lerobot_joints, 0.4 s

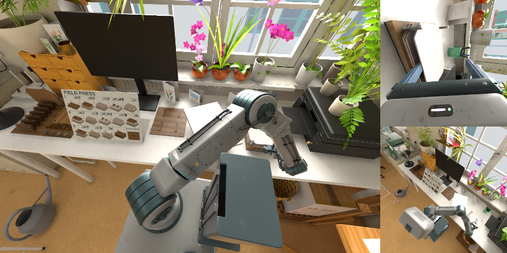R joints 132 62 -33 95 112 79 -52, -419 -424 115, 5 -90 -44, 3 -44 90, 110. Torso joints 506. Base. Head -80 53. Camera -64 76 774, 10 -60 -80, -99 -17 0
{"j1.pos": 132.2, "j2.pos": 62.2, "j3.pos": -33.2, "j4.pos": 94.8, "j5.pos": 111.9, "j6.pos": 79.1, "j7.pos": -51.9, "grip.pos": 100, "t1.pos": 505.6, "forward.pos": 0.0, "left.pos": 0.0, "turn_left.pos": 0.0, "pan.pos": -80.2, "tilt.pos": 52.7}

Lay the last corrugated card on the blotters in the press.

{"j1.pos": 130.5, "j2.pos": 58.7, "j3.pos": -37.3, "j4.pos": 96.8, "j5.pos": 106.2, "j6.pos": 76.9, "j7.pos": -48.6, "grip.pos": 100, "t1.pos": 505.8, "forward.pos": 0.0, "left.pos": 0.0, "turn_left.pos": 0.0, "pan.pos": -80.2, "tilt.pos": 52.7}
